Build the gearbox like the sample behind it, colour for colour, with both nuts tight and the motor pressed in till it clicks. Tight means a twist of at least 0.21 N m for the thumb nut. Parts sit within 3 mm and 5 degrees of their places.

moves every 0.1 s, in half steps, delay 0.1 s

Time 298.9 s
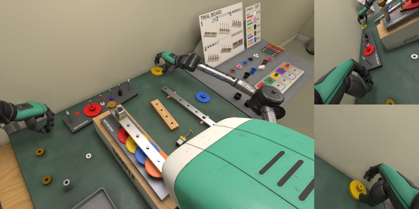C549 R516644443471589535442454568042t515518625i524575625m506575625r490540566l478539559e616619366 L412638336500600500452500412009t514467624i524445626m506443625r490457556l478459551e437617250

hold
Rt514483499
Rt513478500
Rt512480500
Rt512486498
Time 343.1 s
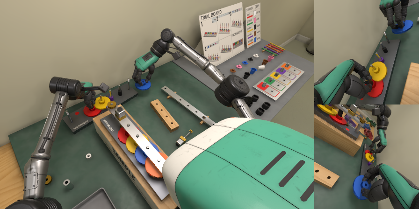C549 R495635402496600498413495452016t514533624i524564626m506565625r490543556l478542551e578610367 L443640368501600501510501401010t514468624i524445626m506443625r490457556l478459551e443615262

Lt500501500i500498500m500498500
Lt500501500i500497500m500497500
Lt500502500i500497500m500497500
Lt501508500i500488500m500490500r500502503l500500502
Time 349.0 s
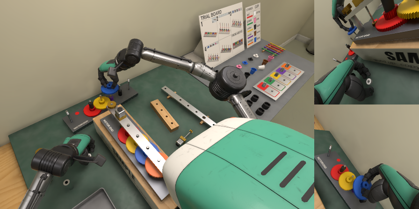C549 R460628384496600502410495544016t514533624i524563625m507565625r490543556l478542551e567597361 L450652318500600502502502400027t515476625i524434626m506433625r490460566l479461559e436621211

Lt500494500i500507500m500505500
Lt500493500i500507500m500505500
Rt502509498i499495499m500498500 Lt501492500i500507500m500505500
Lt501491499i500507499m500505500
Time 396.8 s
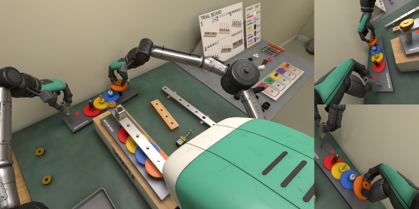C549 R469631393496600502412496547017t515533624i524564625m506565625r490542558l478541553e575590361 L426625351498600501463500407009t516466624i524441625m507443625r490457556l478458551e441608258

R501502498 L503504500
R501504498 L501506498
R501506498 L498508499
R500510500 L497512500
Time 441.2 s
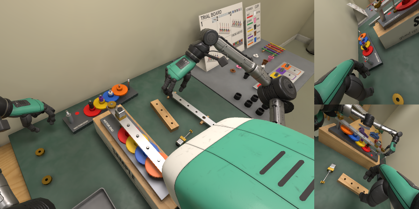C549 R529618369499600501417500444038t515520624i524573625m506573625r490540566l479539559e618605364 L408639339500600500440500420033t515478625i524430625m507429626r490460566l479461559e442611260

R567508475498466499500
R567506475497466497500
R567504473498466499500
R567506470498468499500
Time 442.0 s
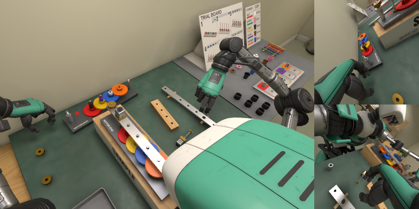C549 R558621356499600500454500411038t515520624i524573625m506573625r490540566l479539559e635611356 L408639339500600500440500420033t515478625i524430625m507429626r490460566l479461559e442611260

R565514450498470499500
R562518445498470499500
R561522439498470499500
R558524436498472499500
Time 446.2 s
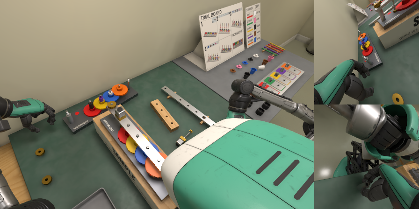C549 R582646333499600500493500400011t515532625i524559626m506557626r490540566l479539559e656617334 L408639339500600500440500420033t515478625i524430625m507429626r490460566l479461559e441612260

Rt501513496i499498498m500497497r500500497l500500497
Rt501513496i499496498m500495497l501500497
Rr500500497
Rt500510497i499494498r500500497l501501498
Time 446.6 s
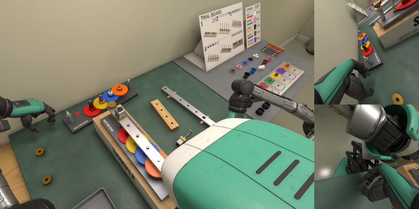C549 R582646333499600500493500400009t516535624i524561625m506558625r490540563l479539556e656617334 L408639339500600500440500420033t515478625i524430625m507429626r490460566l479461559e441612260

Rl501501498
Rr500500497l500500498
Rr500500497l500500498
hold
Rr500501497l500501498
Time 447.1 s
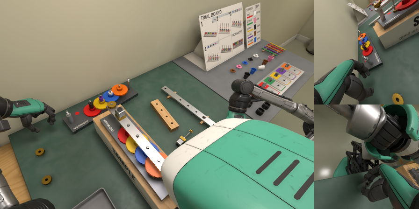C549 R582646333499600500493500400009t515535624i524561625m506558625r490540560l479540554e656617334 L408639339500600500440500420033t515478625i524430625m507429626r490460566l479461559e441612260

hold
R500496500
R500494500r500501498l500501499
R498488499
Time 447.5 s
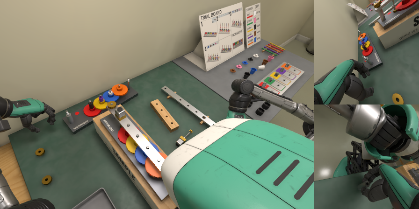C549 R582646334499600500493500400009t515535624i524561625m506558625r490541557l479541552e656617334 L408639339500600500440500420033t515478625i524430625m507429626r490460566l479461559e441612260

R500486497
R501486498r500502499
R500486500
R500478500
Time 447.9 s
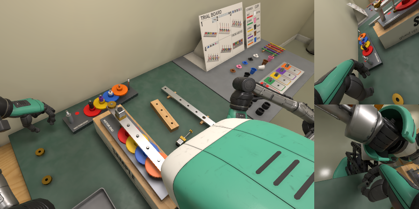C549 R582643333499600500493500400009t515535624i524561625m506558625r490543556l478541551e656617335 L408639339500600500440500420033t515478625i524430625m507429626r490460566l479461559e441612260

R499468502
R492460506498504499500
R483458514498508499500
R470462530500516500500
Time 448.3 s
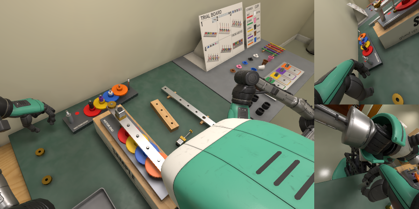C549 R581636334500600499491499400009t515535624i524561625m506558625r490543556l478541551e654616338 L409639339500600500440500420033t515478625i524430625m507429626r490460566l479461559e441612260

R457466542500524500500
R448470550500528500500
R441474552501530498500e461484540
R439476551503530500500
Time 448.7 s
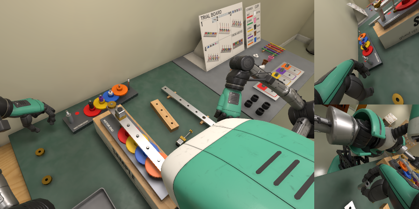C549 R571629344500600499473499404009t515535624i524561625m506558625r490543556l478541551e647615346 L408639339500600500440500420033t515478625i524430625m507429626r490460566l479461559e441612260

R439476551502530501500
R439480548502532501500e462488530 Le498504499
R440482544502532501500
R441486537502532501500
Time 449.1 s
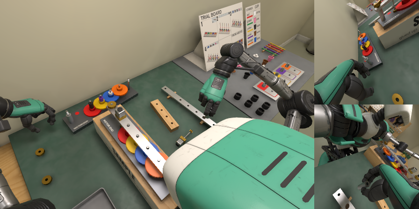C549 R558624355500600499451500413009t515535624i524561625m506558625r490543556l478541551e637612354 L409639339500600500440500420033t515478625i524430625m507429626r490460566l479461559e442611260

R440488531502532501500
R440492531502532501500
R442494532502532501500
R442492532502530501500
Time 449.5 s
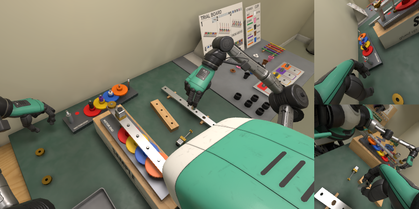C549 R545622362501600499432500427009t515535624i524561625m506558625r490543556l478541551e630610359 L409639339500600500440500420033t515478625i524430625m507429626r490460566l479461559e442611260

R443490534502530501500e467484514
R442490532502532501500
R442492529502532501500
R442492529502532501500
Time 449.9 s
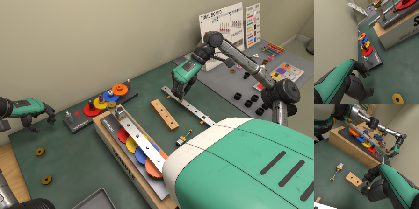C549 R530620370500600499415500447009t515535624i524561625m506558625r490543556l478541551e620607363 L408639339500600500440500420033t515478625i524430625m507429626r490460566l479461559e442611260

R440490531503532500500
R442490532503532500500
R443492531503532503500e465482507
R443494531503532503500
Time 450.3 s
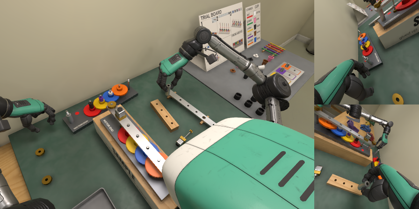C549 R519618377501600499406500466009t515535624i524561625m506558625r490543556l478541551e613605365 L408639339500600500440500420033t515478625i524430625m507429626r490460566l479461559e442611260

R445494532502532501500
R446492530502532501500
R449494530502532501500
R452498533503532500500e463482501
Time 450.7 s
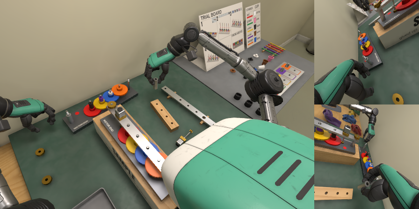C549 R506617383500600499401500489009t515535624i524561625m506558625r490543556l478541551e605601367 L408639339500600500440500420033t515478625i524430625m507429626r490460566l479461559e442611260

R452502536503532500500
R452500536502532501500
R452498533502530501500
R451498534502530501500
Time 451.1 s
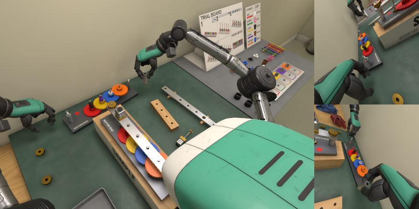C549 R496617391500600499401500513009t515535624i524561625m506558625r490543556l478541551e596598367 L408639339500600500440500420033t515478625i524430625m507429626r490460566l479461559e442611260

R451498534503532500500e452480492
R449498533503532500500
R452498530504530501500
R459504528502526501500
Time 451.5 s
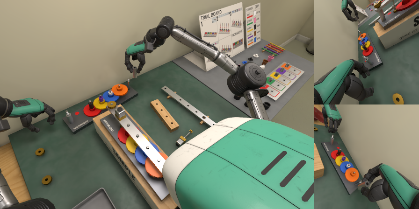C549 R483616399500600499407500538009t515535624i524561625m506558625r490543556l478541551e581594364 L408639339500600500440500420033t515478625i524430625m507429626r490460566l479461559e442611260

R468504526502522501500
R477510518503514500500
R488516508503508500500
R497516503
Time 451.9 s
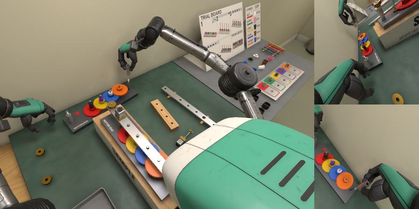C549 R478618403500600500412500548009t515535624i524561625m506557625r490543556l478541551e575594363 L408639339500600500440500420033t515478625i524430625m507429626r490460566l479461559e442611260

R502512501
R502506501
hold
hold
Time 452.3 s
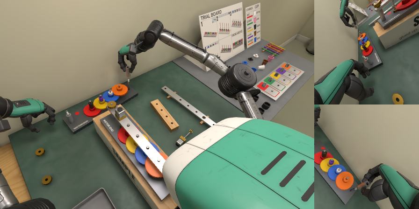C549 R478620403500600500413500549009t515535624i524561625m506557625r490543556l478541551e576595363 L408639339500600500440500420033t515478625i524430625m507429626r490460566l479461559e442611260

R500500497
R500502497
R500504497
R500506500
R500508500
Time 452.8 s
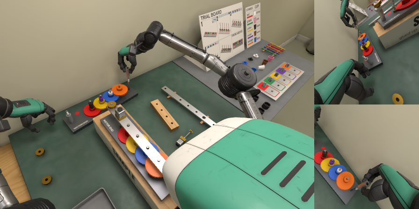C549 R478621403500600500413500549009t515535624i524561625m506557625r490543556l478541551e576595364 L408639339500600500440500420033t515478625i524430625m507429626r490460566l479461559e442611260

R500506500
R500504500
R501502498
R501502498
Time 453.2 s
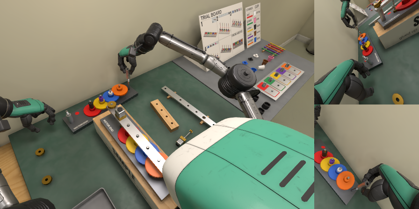C549 R478623403500600500413500549009t515535624i524561625m506557625r490543556l478541551e576596364 L408639339500600500440500420033t515478625i524430625m507429626r490460566l479461559e442611260

hold
hold
hold
Re501492498
R500500497
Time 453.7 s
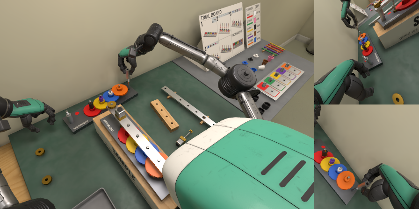C549 R478623403500600500413500549009t515535624i524561625m506557625r490543556l478541551e576595364 L408639339500600500440500420033t515478625i524430625m507429626r490460566l479461559e442611260

hold
R500500500
R503504500
R503508500
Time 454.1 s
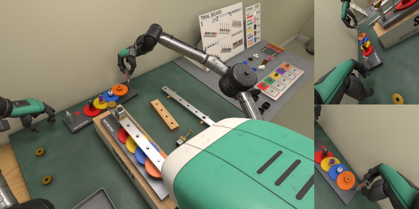C549 R478623403500600500413500549009t515535624i524561625m506557625r490543556l478541551e576595364 L408639339500600500440500420033t515478625i524430625m507429626r490460566l479461559e442611260

R500508500
R500508500
R501504498
hold
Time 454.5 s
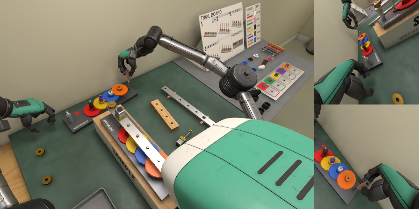C549 R478625403500600500413500549009t515535624i524561625m506557625r490543556l478541551e577596364 L408639339500600500440500420033t515478625i524430625m507429626r490460566l479461559e442611260

Rm500496499
hold
hold
R500502500500504500500
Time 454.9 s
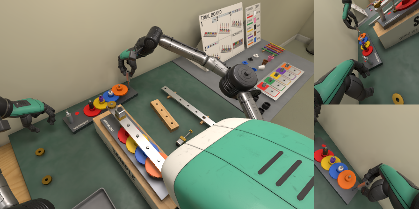C549 R478626403500600500413500549009t515535624i524561625m506558625r490543556l478541551e577596364 L408639339500600500440500420033t515478625i524430625m507429626r490460566l479461559e442611260

R500504500500510500500
R501510498500516500500
R501514498500522500500
R501518498500526500500
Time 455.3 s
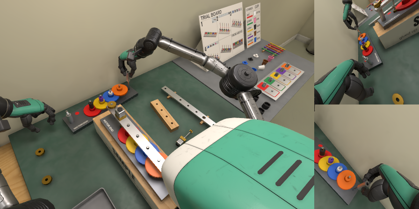C549 R478627403500600500416500555009t515535624i524561625m506558625r490543556l478541551e577596364 L408639339500600500440500420033t515478625i524430625m507429626r490460566l479461559e442611260

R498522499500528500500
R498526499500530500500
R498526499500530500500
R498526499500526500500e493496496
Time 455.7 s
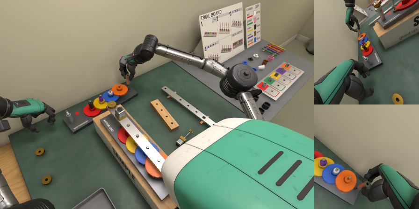C549 R478632403500600500430500571009t515535624i524560625m506558625r490543556l478541551e577596364 L408639339500600500440500420033t515478625i524430625m507429626r490460566l479461559e442611260

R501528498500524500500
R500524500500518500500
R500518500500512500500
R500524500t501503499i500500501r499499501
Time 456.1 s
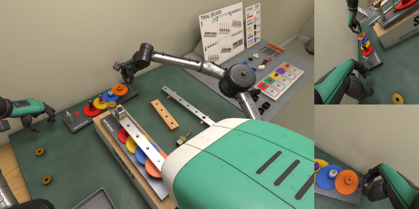C549 R478637403499600500444499583006t515537623i523558624m506557625r490543556l478541551e576595364 L408639339500600500440500420033t515478625i524430625m507429626r490460566l479461559e441611260

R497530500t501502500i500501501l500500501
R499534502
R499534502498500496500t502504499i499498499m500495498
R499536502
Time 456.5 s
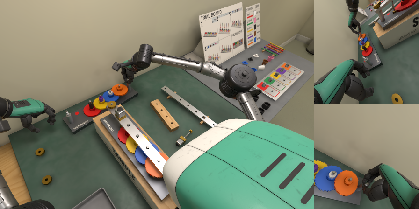C549 R478637402499600501446498584002t514542622i523559625m506557625r489542557l478541552e575596364 L409638338500600500440500420033t515478625i524430625m507429626r490460566l479461559e442611260

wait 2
Ri500496499r500501499l500500499
R499528502t502502500i500498499m500496498r501500500
R499516502t502493502i500504500m500503499r501498503l501499502
R499506502t501484503i500510501m500511500r500499505l501499504
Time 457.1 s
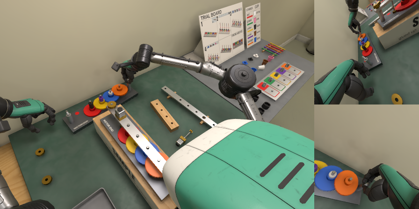C549 R478637402500600501446499584003t514541621i524560624m507558625r490542557l478541552e575596363 L409639338500600500440500420033t515478625i524430625m507429626r490460566l479461559e441612260

R499498502t501481503i500512501m500514500r500499506l501498507
R500494500t502479503r500499504
R501490498t501486501r500500502l500499504
R501490498t500496500r500500502
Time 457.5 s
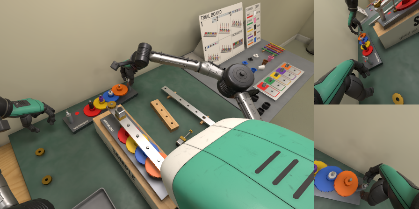C549 R477636403500600500446500584034t515523624i524571625m507571625r490541563l479539558e574596363 L408639339500600500440500420033t515478625i524430625m507429626r490460566l479461559e441612260

Rt500501500r500500502
hold
Rr500500502
Rr500500501
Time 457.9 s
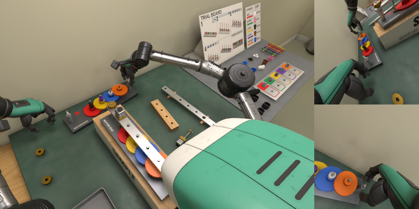C549 R478636403500600500446500584035t515522624i524572625m507572625r490541565l478539559e574595363 L408639339500600500440500420033t515478625i524430625m507429626r490460566l479461559e441611260

R500496500t500494500i500506500m500506500
R500490500t500492500i500509500m500509500
R500478500t500492500e499486494
R501468498i500504500
R505460497500496500500
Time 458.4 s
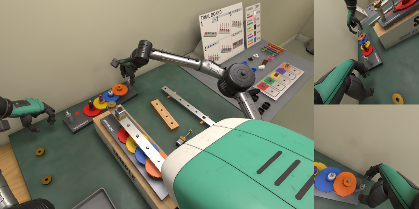C549 R478632403500600500446500584051t515514624i524580625m507580625r490541566l478539559e574593362 L408638339500600500440500420033t515478625i524430625m507429626r490460566l479461559e442611260

R511460496500492500500
R521464497500486500500
R535478493500476500500
R543490492500470500500
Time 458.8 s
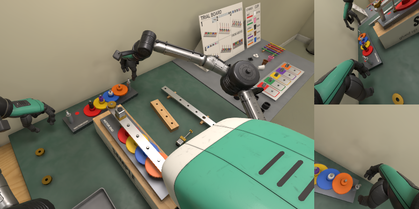C549 R481624402500600500439500579052t515513624i524580625m507581625r490541566l478539559e580592363 L408639339500600500440500420033t515478625i524430625m507429626r490460566l479461559e442611260

R546496492500468500500
R546498492497466500500
R546498492497466500500e555510506
R546498492500466500500
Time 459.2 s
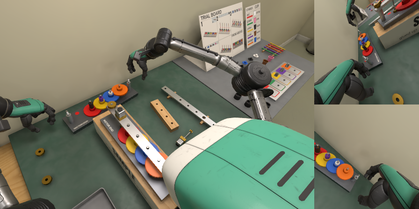C549 R490623400500600500423500564052t515513624i524580625m507581625r490541566l478539559e589594365 L409639339500600500440500420033t515478625i524430625m507429626r490460566l479461559e442611260

R547498490500466500500
R546500492498466499500
R546500492498466499500
R546498492500466500500
